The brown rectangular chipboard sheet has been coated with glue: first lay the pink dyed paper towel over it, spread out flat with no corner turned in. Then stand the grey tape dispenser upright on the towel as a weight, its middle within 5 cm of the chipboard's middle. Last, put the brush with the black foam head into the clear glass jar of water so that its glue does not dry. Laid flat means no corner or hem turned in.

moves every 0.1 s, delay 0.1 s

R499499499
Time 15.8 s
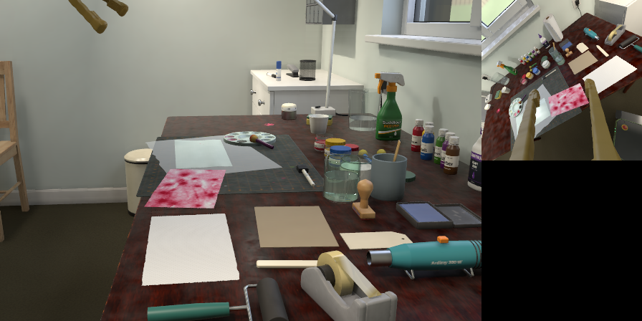C516 R438501506576565506481530407096e307424388

R499500500501501501500
R499504501502502502494
R499511505503504504500
R499517508505507506492
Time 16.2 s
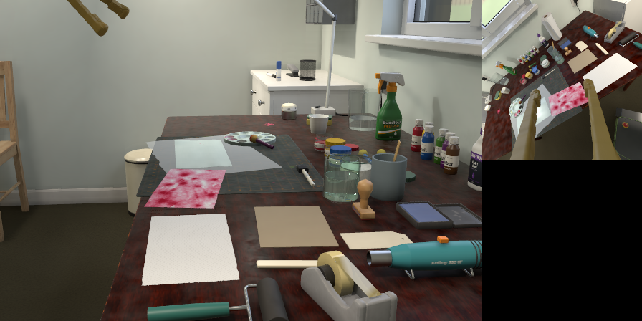C516 R438503507575566505479532408090e308423389

R501523512508509509500
R501527513509510511492
R501529514510511512500
R501530515510512512493
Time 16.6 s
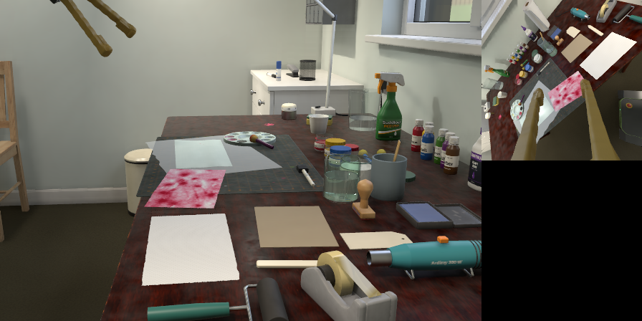C516 R439514512566575504462538416078e314418400

R503530513509512512500
R504530513509511512493
R505529511510511512500
R506529509510511511492
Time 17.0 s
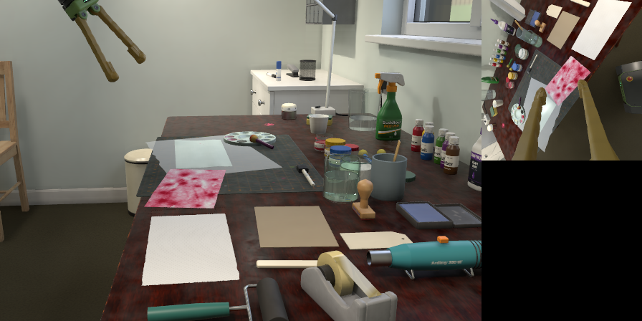C516 R441528518553585505441541430067e323412415

R508529508510511512500
R510528506510511512492
R512528504510512512500
R513528502509512511493
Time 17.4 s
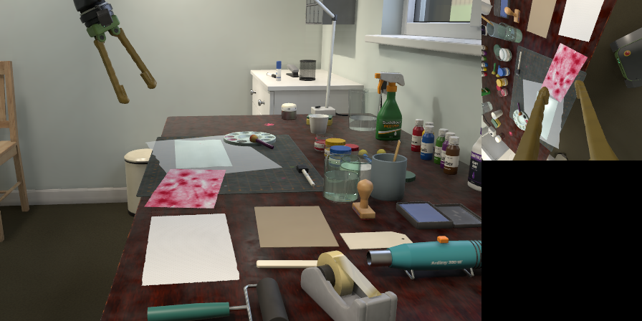C516 R445541522539591511424539448054e332409428

R514527500509511511500
R515526497510511512493
R516526493510512512500
R517526490509512511492
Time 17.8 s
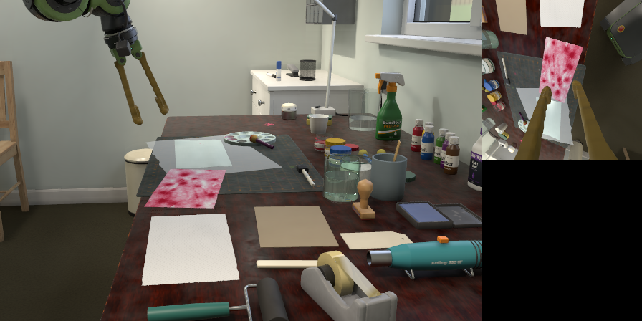C516 R452553522525595519410530468043e345408440

R517525486509511511500
R518524482509511511492
R518523479509512511500
R518523476509512512494
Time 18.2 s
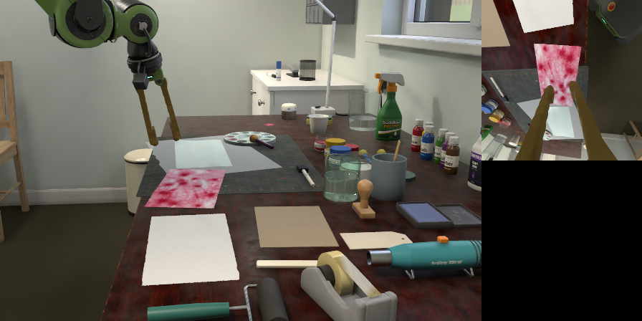C516 R459565516514594530402518488031e360410448

R518522476508510511500
R516519478507509509500
R512514483505507507500
R508509489503505505500
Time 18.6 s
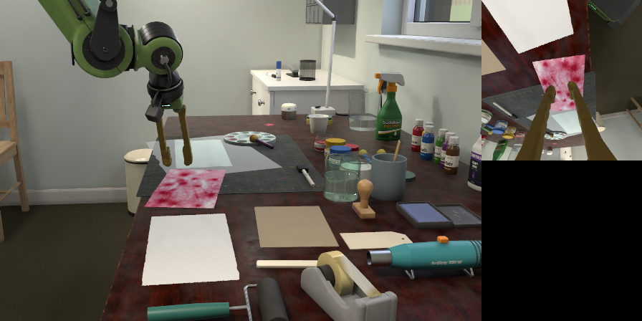C516 R467574507505591541400504504027e378414450

R504504494501503503500
R500500497500501501503
R499499499500500500503
R499499499500500500503
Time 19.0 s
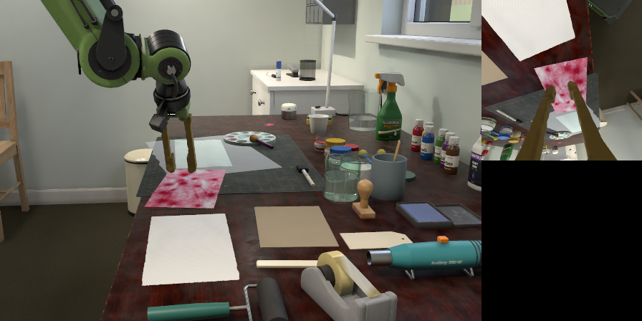C516 R468576505503590543400500508027e383416450

R500499499500500500497
hold
hold
hold
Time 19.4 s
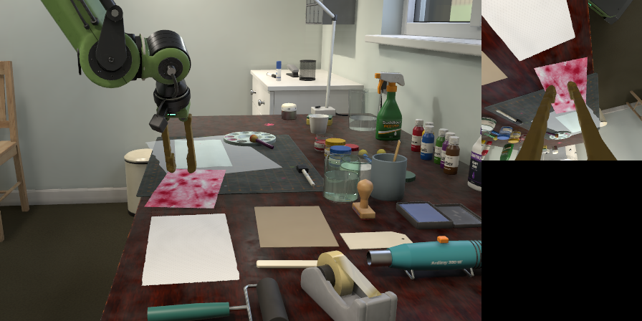C516 R468576505503590543400500508025e383416450

hold
hold
hold
R499498498
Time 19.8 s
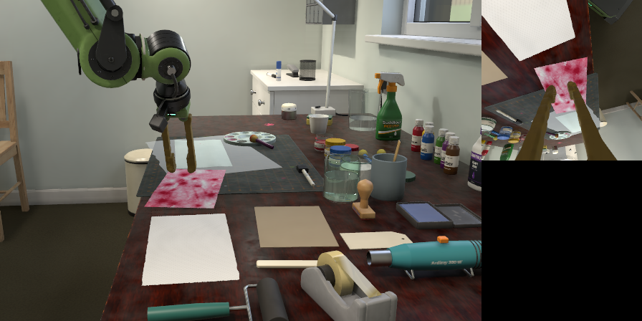C516 R468576505503590543400500508025e383416450

hold
hold
hold
hold
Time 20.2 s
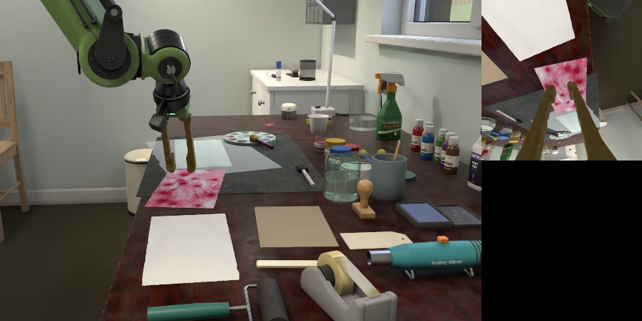C516 R468576504503590543400500508025e383416450

hold
hold
hold
hold
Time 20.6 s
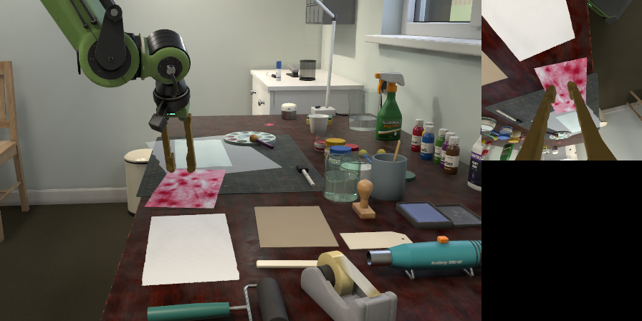C516 R468576504503590543400500508025e383416450

R499503500
R499509500
R498518501
R496526502
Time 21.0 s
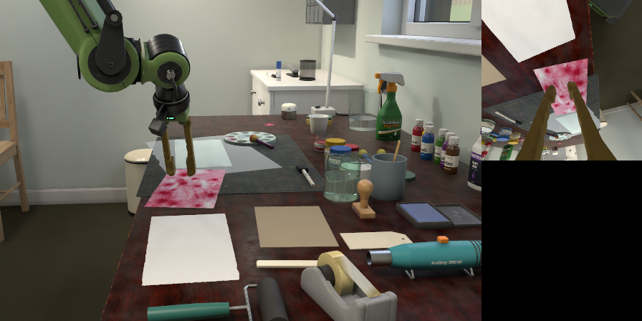C516 R468579505503590543400500508025e385416451

R496529502500501500500
R497528501
R498522500
R499516500
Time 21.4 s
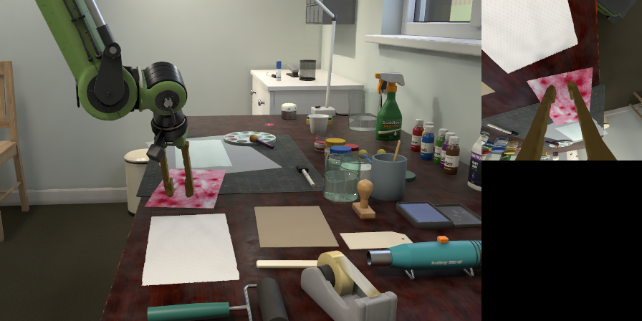C516 R467591506504590543400500509025e397422455

R499510499
R499507499
R499505499499500500500
hold
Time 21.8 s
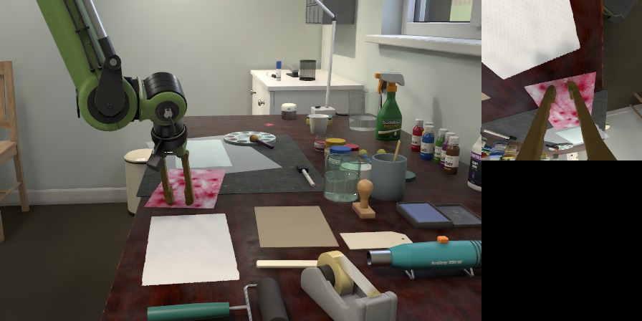C516 R466594506504590543400500509025e402425456

R500505500
hold
R500505500500500500494
R500502499
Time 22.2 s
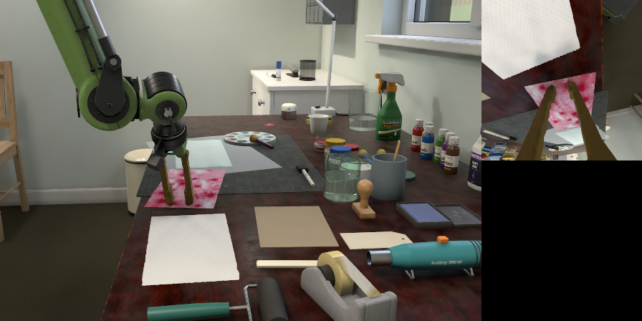C516 R466594506504591542400500509025e402425456

R500500498500500500490
R500500498
R500500498500500500494
R500500497
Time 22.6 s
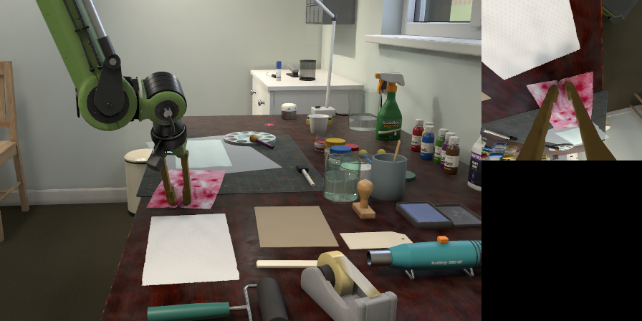C516 R466594505504591542400500509014e401424456

R499500497500500500496
R499500497
R499499498500500500495
R500499497
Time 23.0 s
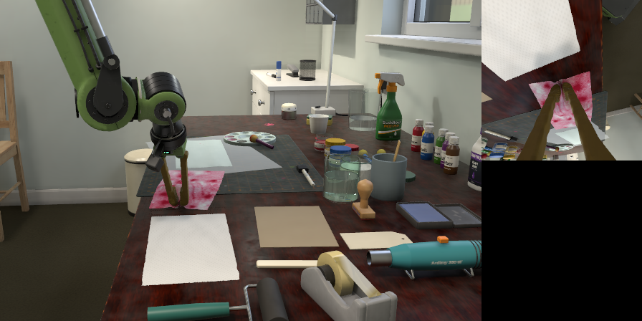C516 R466594504504590542400500509003e401424456

hold
R500499497
hold
R499499498
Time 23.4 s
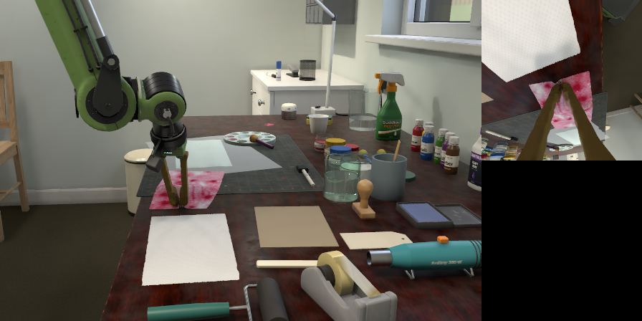C516 R466594504504591542400500509001e401424455

hold
hold
hold
hold
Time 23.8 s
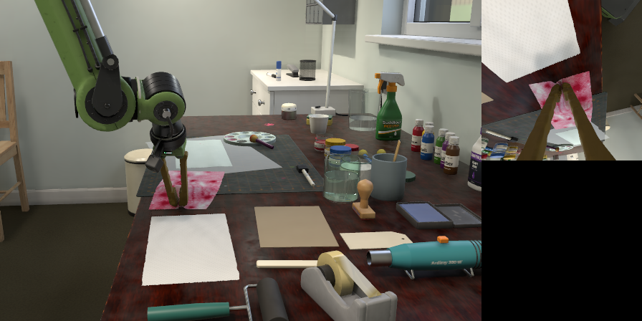C516 R466594503504591542400500509001e401424455

hold
R500494501499499500500
R500487504497499500500
R500476509493499500500
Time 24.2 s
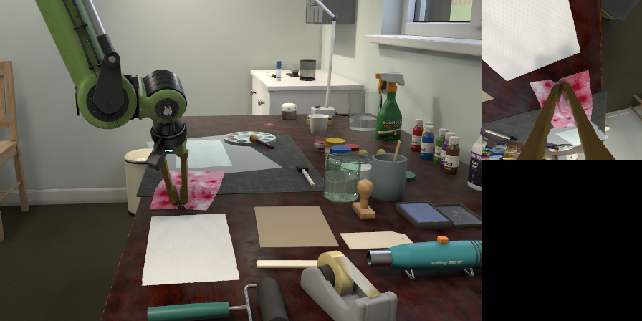C516 R467593504503591541400500508001e400424455

R501467514491499500500
R501462517490499500500
R501460517490499500500
R501458519490499500500
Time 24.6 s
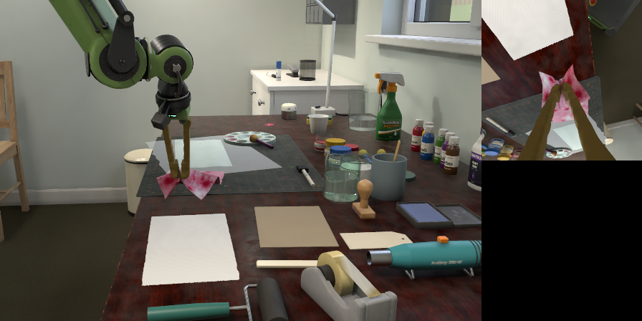C516 R467579510502596527400500506001e386417456

R501458520490498500500
R502457521490498499500
R501456521490499500500
R501456521490499500500
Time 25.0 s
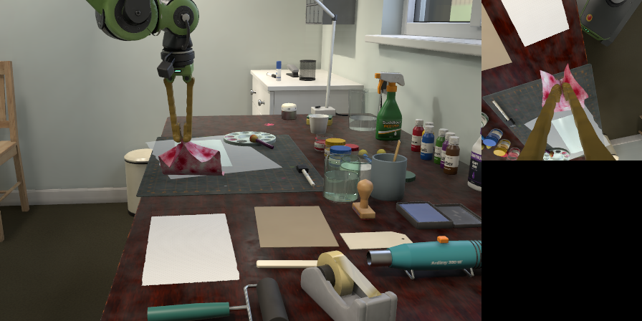C516 R468561519501599511400501504001e373413455

R503457522490498500500
R509457521490498500500
R516459517490499500500
R526465511490499500500
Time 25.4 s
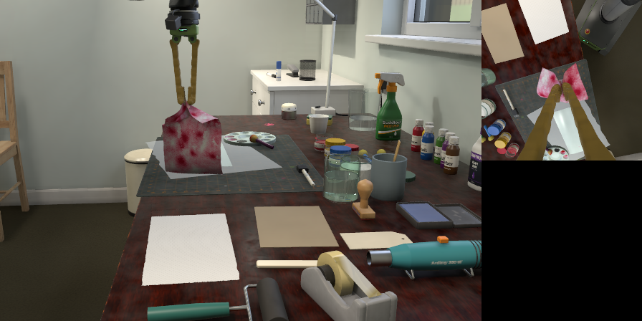C516 R471542528501600495400501501001e368412457

R536472505491498500500
R545483498493499500500
R548491492495500500500
R549495489496499499500
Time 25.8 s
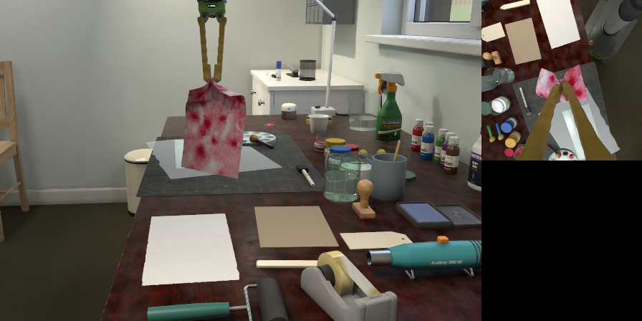C516 R487532529500599483400500500001e377415463

R548497489496499499500
R548498488497499499500
R548498488497499499500
R544497488497499499500
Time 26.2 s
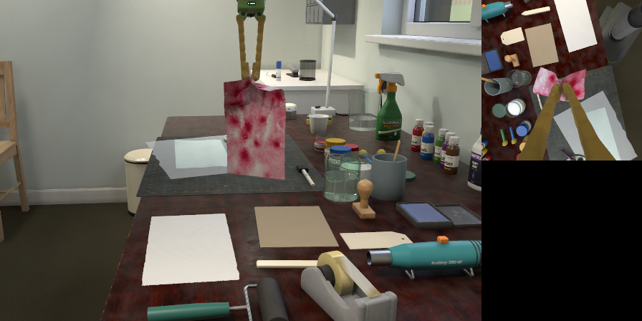C516 R508531525499598479400499499001e390422468

R539498491497499499500
R528498493497500499500
R517498495
R507498497
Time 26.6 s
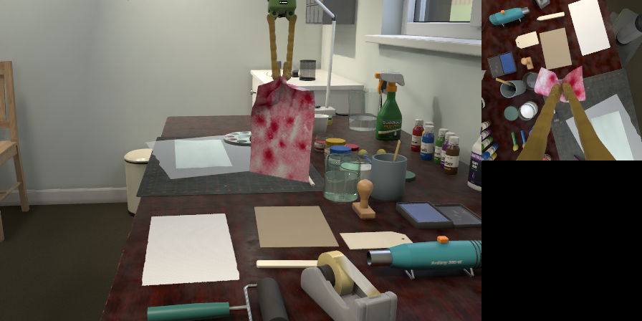C516 R523530521500597474400499499001e402428471

hold
hold
hold
hold
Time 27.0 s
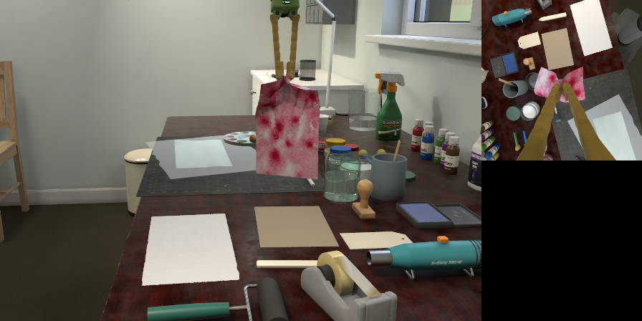C516 R524530521500597474400500498001e403429471

hold
hold
hold
hold
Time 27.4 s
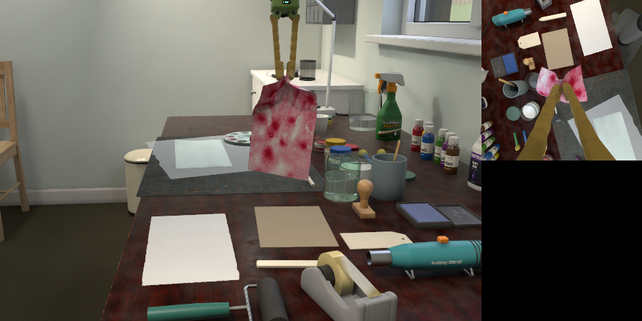C516 R524530521500597474400500499001e403429471

hold
hold
hold
hold
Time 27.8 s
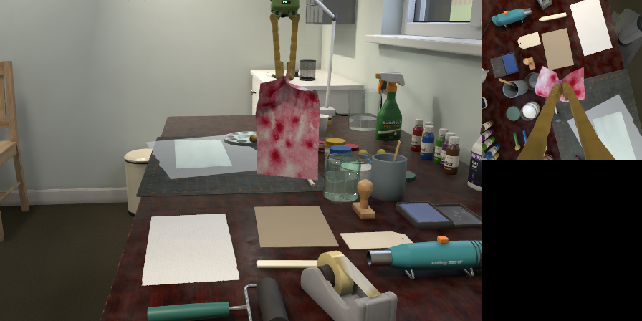C516 R524530521500597474400500499001e403429471

hold
hold
hold
hold
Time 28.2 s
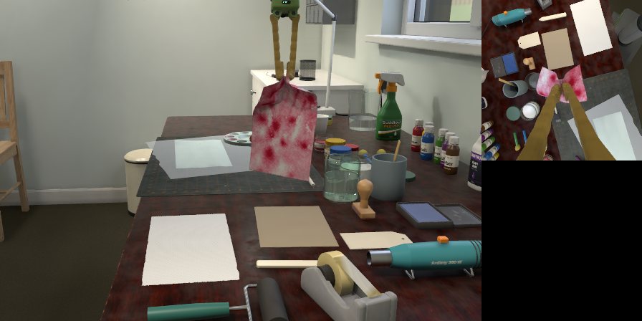C516 R524530521500597474400500499001e403429471

hold
hold
hold
hold
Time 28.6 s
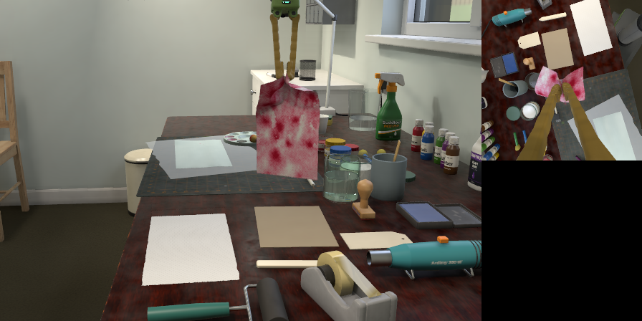C516 R524530521500597474400500499001e403429471

hold
hold
hold
hold
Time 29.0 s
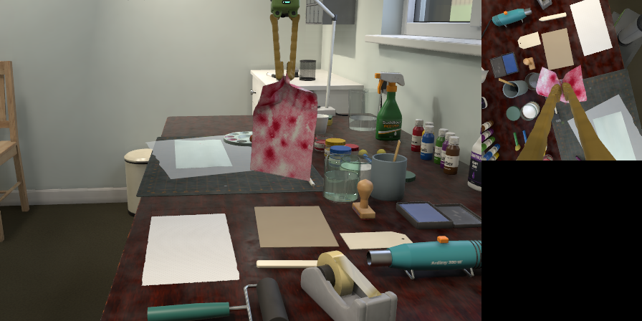C516 R524530521500597474400500499001e403429471

hold
hold
hold
hold
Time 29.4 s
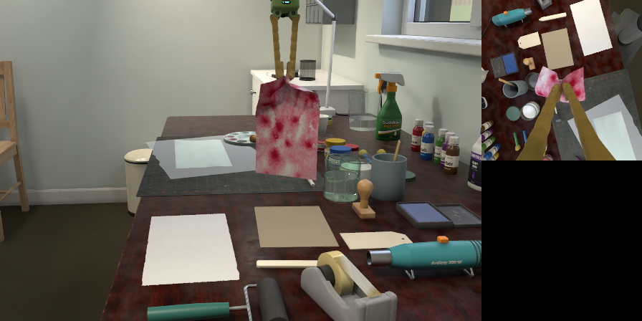C516 R524530521500597474400500499001e403429471

hold
hold
hold
hold
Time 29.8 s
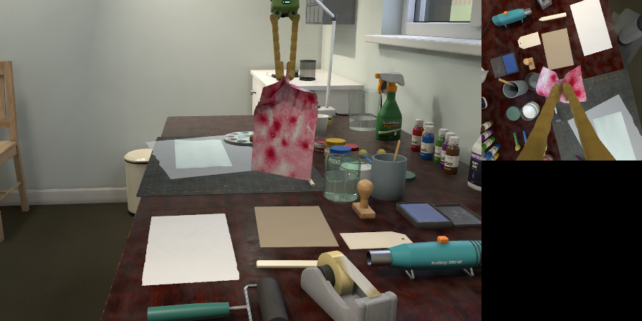C516 R524530521500597474400500499001e403429471

hold
hold
hold
hold
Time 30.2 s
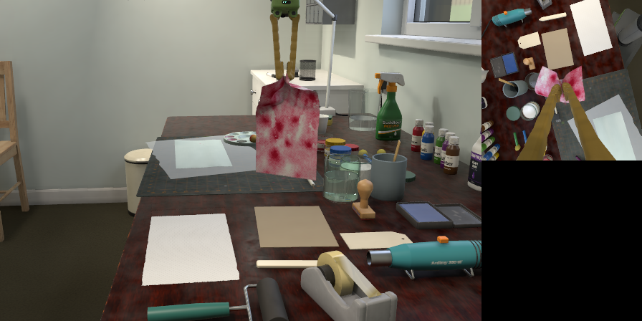C516 R524530521500597474400500499001e403429471

hold
hold
hold
hold
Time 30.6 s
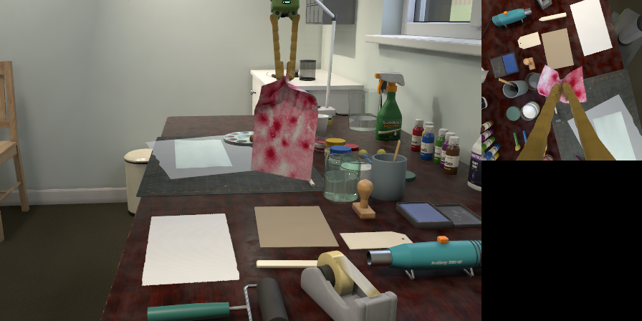C516 R524530521500597474400500499001e403429471

hold
hold
hold
hold
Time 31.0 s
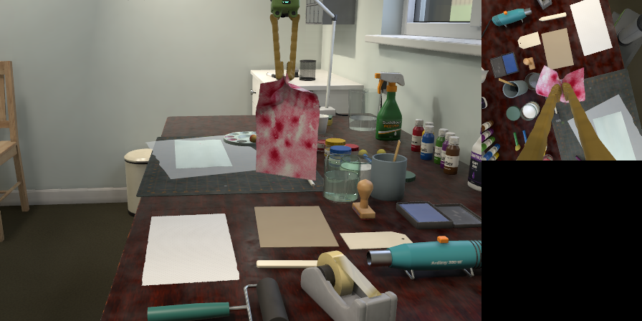C516 R524530521500597474400500499001e403429471

hold
hold
hold
hold
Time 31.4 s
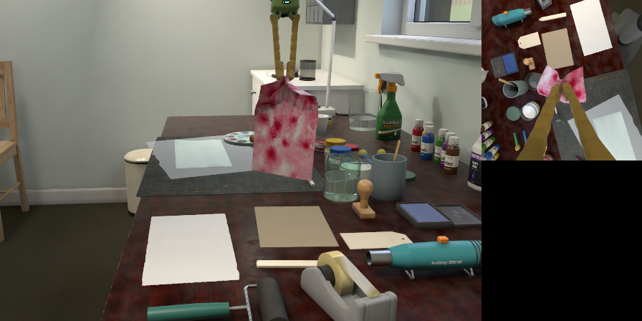C516 R524530521500597474400500499001e403429471

hold
hold
R499501494
R500504488501500500500
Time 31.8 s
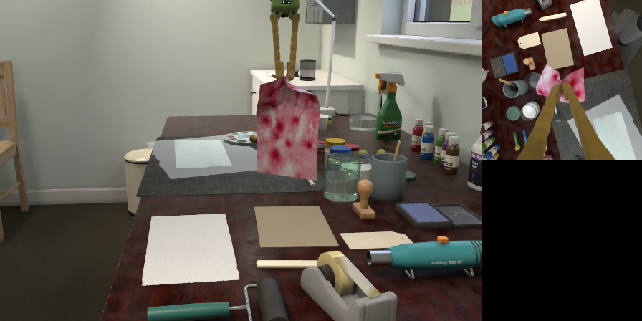C516 R524530521500597474400500499001e403429471

R500507479
R500511471502500500500
R500513466502500500500
R500514464503500500500
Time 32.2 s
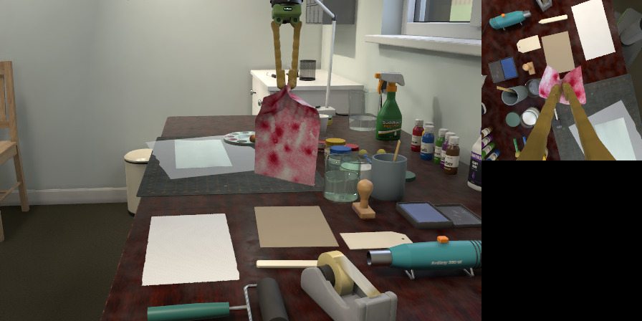C516 R524535511500597477400500499001e402427468

R500516465504499500500
R500518465505499500500
R500520465506500500500
R501522465508501500500
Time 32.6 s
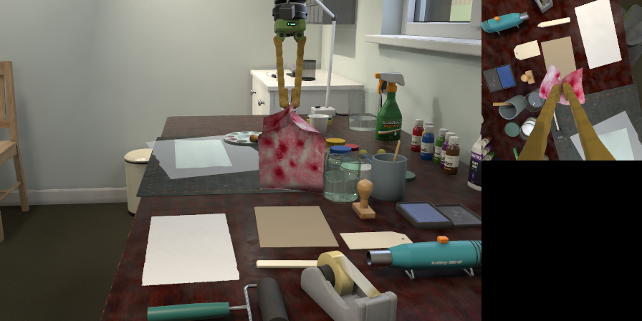C516 R524543496500599483400500498001e401425461

R501525466509500500500
R500527468510500501500
R500528470511500501500
R500529470511500500500
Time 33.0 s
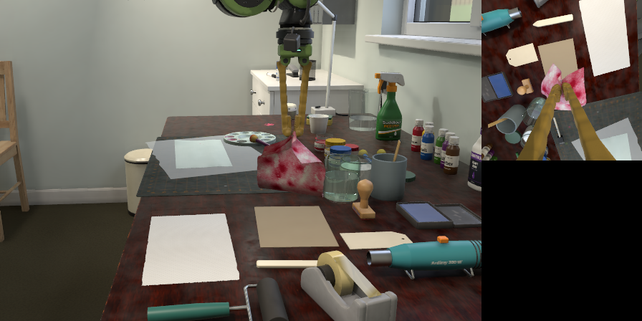C516 R525554482500600497400500498001e403425454

R500529471512500500500
R500530472512500500500
R501531473512500501500
R500530474512500501500
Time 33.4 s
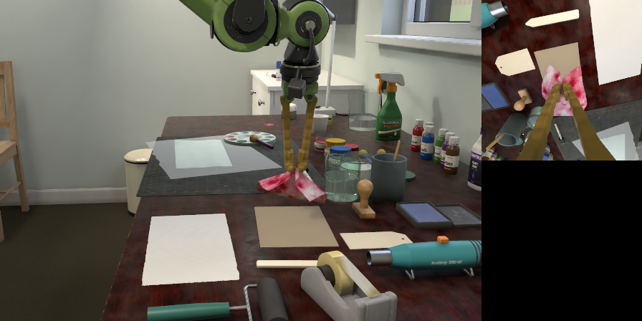C516 R525568470500599515400500499001e408427446

R500529474512500500500
R499528475512499500500
R500526476511499501500
R500524477509500501500
